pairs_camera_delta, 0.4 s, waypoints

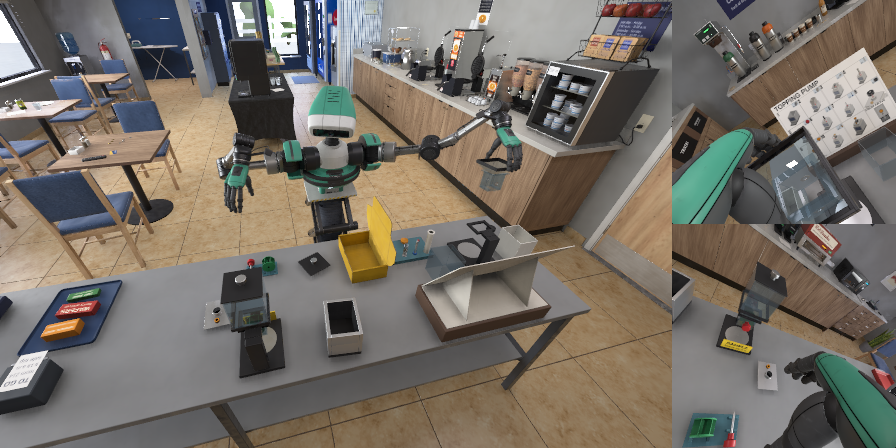R -346 -87 1072, 1 79 61, -20 60 -78, 96, tips 15 -12 123, 21 106 124, 4 106 125, -13 107 122, -28 104 102. L 655 -244 1131, -6 85 52, -26 -51 82, 96, tips 16 17 121, 21 -109 122, 4 -108 125, -12 -108 121, -28 -103 103. Base. Camera 963, -1 -79 -61

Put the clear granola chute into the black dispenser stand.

R: position x=+0 y=+0 z=+0 thumb thumb_x=+0 thumb_y=+0 thumb_z=+0 | L: position x=+2 y=+58 z=+22 grip=-1 thumb thumb_x=-2 thumb_y=-9 thumb_z=+2 index index_x=+0 index_y=+8 index_z=+2 middle middle_x=+0 middle_y=+7 middle_z=+1 ring ring_x=+0 ring_y=+5 ring_z=+1 little little_x=+0 little_y=+0 little_z=+1 | base forward=+0 left=+0 turn_left=+0.0
